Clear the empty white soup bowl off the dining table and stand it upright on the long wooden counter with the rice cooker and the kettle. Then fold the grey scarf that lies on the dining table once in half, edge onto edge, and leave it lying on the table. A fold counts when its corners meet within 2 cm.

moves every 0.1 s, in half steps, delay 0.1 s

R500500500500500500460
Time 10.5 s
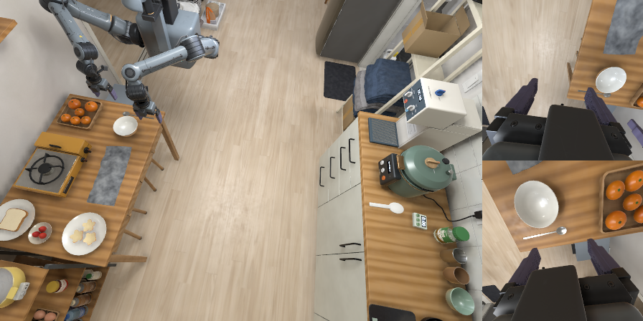C566 R326778468500600500402500517094e292683530 L401762420500600500402500517094e461686467

R499508496499502496460e488514498 L511494510
R496522489497506491460e468538497 L529484525
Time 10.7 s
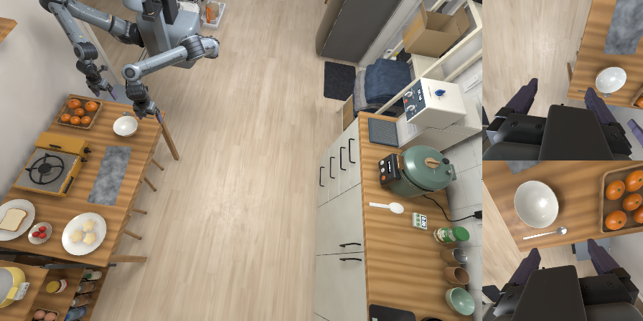C566 R326778467500600500402500517094e292683530 L401762421500600500402500517094e461686467

R490538484496510485500e458554500 L549474540e561464523
R487552478493514481462 L563466554e580458534
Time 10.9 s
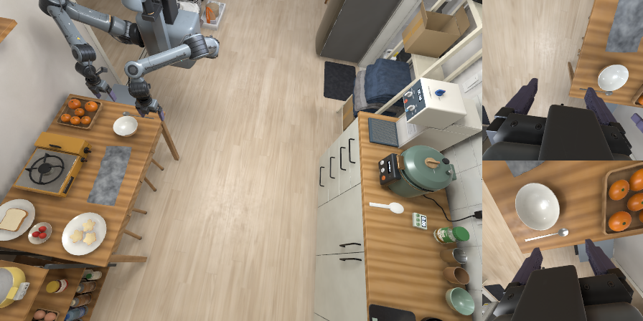C566 R326782466505600499402505520079e289687530 L405760424500600500402500517094e465684468

R484558473491518476500 L571462563e590466534
R484560473491518476500 L575460564e586464545
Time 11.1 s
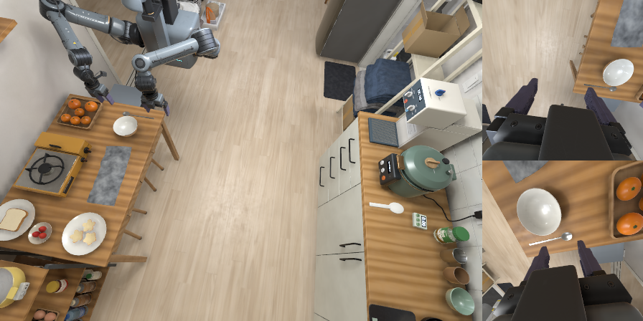C566 R324788463513599495404514526050e284693530 L413756431500600499402500517094e474679471

R482562473491516476500 L575458564e582462557
R484560471492516474500 L575458566e581474555
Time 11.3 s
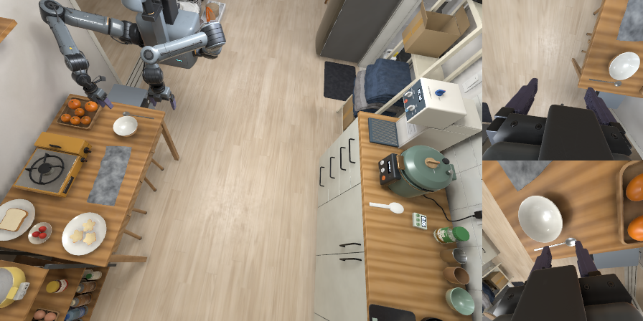C566 R322795460522597491408523532048e280700532 L421751438500600499402500517094e484675476

R492562474493514479500 L573462564e577486550
R501564478496510487500 L570462559e572490549
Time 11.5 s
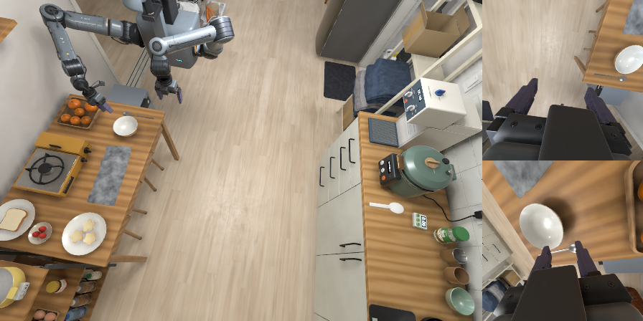C566 R320801457530594487413533536048e277707533 L430747445500600499402500517094e494672483

R508556485497506493500e501516478 L555468549e555494541
R509538491 L537478534e536498530
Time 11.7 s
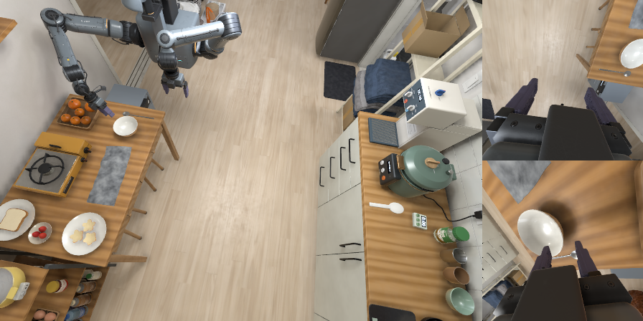C566 R321809455534593485415537539048e275711531 L437743451499600499401500517094e502671488

R507520497 L521488519
hold
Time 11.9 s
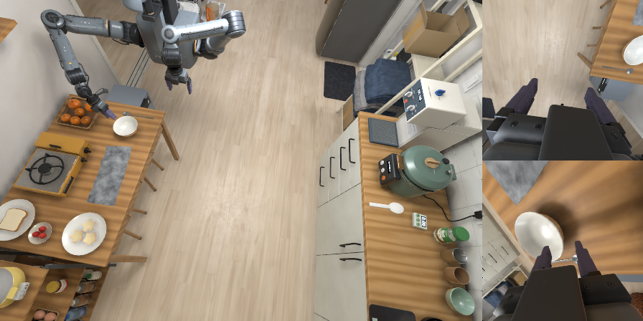C566 R322812454534593485416537539048e276712529 L440741454500600499402500517094e507671492

hold
hold
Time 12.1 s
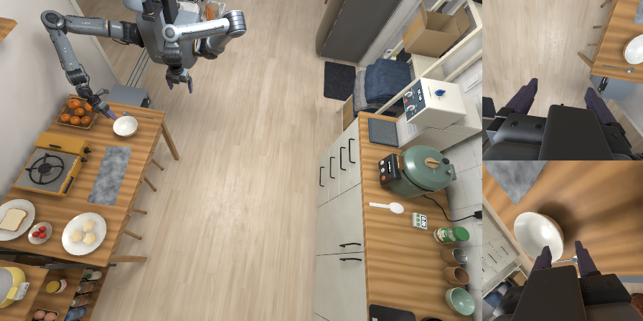C566 R322813454534593484416537539048e276712528 L441740455500600500402500517094e508671493

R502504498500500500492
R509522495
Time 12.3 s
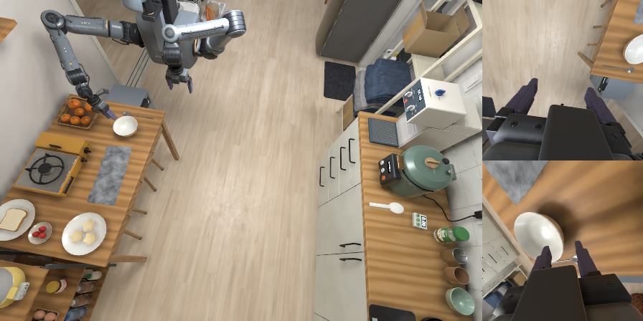C566 R322813454534593484416537539048e276712528 L441740455500600500402500517094e507671492

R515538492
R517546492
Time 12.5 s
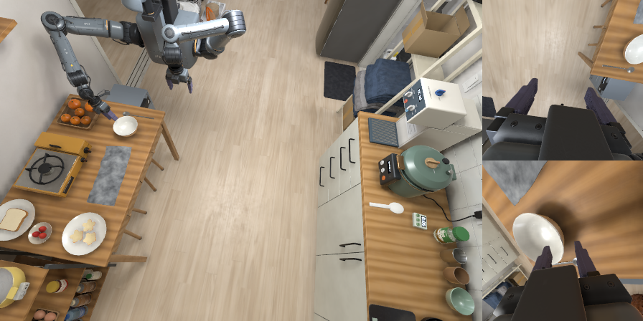C566 R324816453534593484416537539040e276713527 L441740455500600500402500517094e507671492

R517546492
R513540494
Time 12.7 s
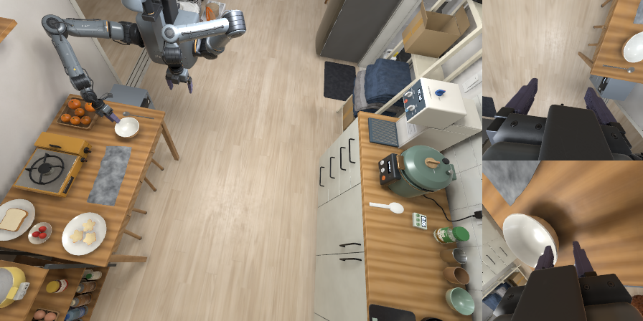C566 R326821452534593485416537539040e277714523 L441740455500600500401500517094e507671492

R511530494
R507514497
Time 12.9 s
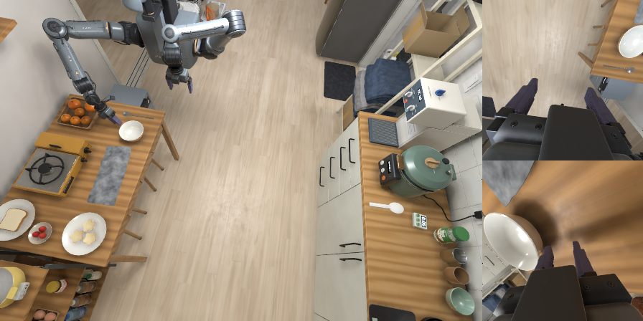C566 R327825452534593485416537539040e278716520 L441740455500600500402500517094e507671492

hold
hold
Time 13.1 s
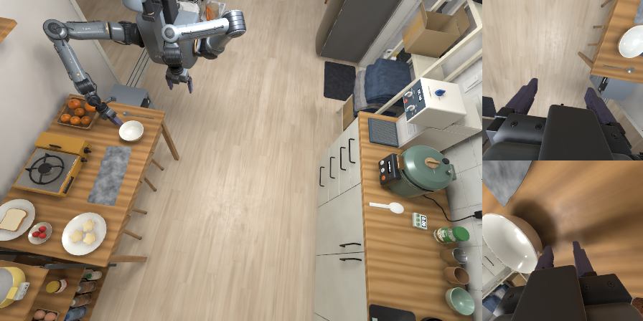C566 R328826452534593484416537539040e279717518 L441740455500600500402500517094e507671492

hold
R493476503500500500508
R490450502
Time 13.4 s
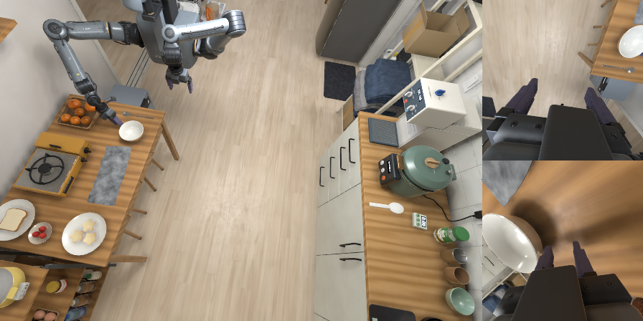C566 R328826452534593484416537539040e279717518 L441740455500600500402500517094e507671492

R499434492
R513434480
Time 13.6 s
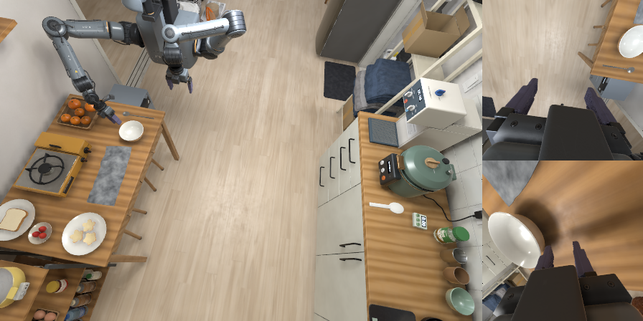C566 R326821452534593484416537539040e278714522 L441740455500600500402500517094e507671492

R533476467500500500495
R544528460
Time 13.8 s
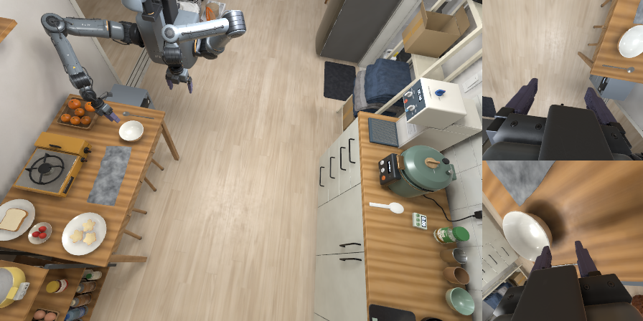C566 R328813450534593484416537539048e279711522 L441740455500600500402500517094e507671492

R541552470 L502500500
R526554486
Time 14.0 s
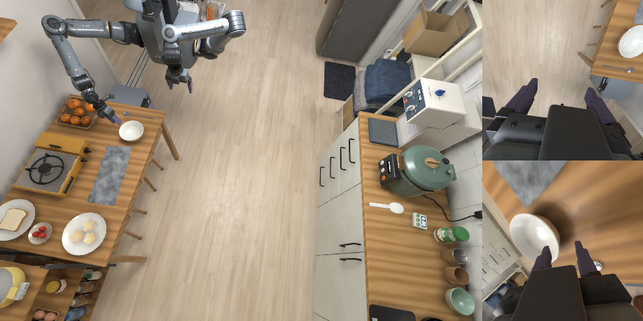C566 R333816445534593484416537539048e282711515 L441741455500600500401500517094e507671492

R515546494
R511534494
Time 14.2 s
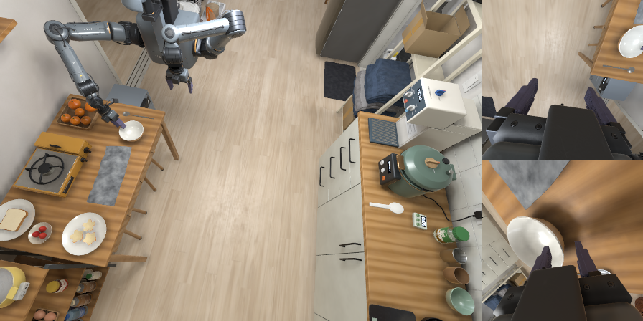C566 R336822443534593485416537539048e284714510 L441740455500600500401500517094e507671492

R507518497
R502506500
